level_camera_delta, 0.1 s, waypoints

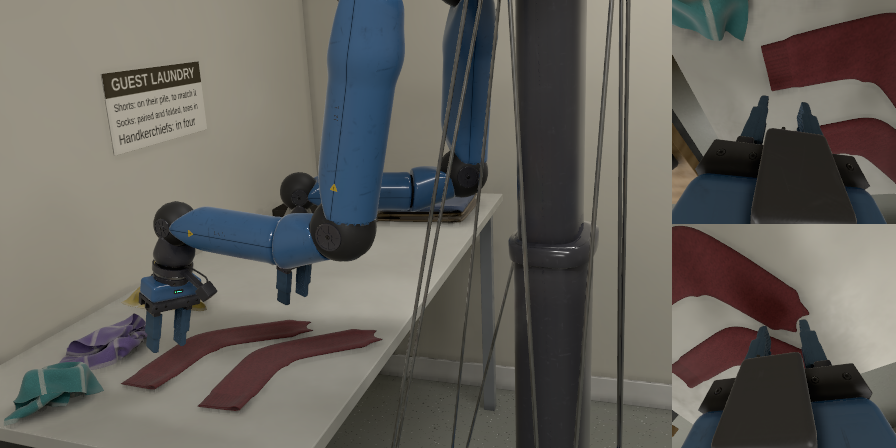R -129 517 1366, -16 98 12, 65 1 76, 43. L -344 512 1167, -23 97 6, 73 13 68, 43. Base. Camera 601, -2 27 96, 100 8 0

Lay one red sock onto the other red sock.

R498506498496517497496 L490505500500490495496 B500500500
